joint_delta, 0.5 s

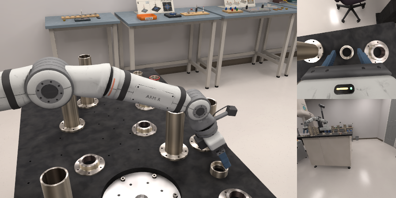R joints 93 77 35 0 40 0, 13 -856 859, -2 -46 -89, -100 5 0, 69. Torso joints 545. Base. Camera -569 -438 1420, 84 -26 -46, -30 -95 -1

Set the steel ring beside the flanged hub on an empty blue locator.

R500511484500502501500 B500500500
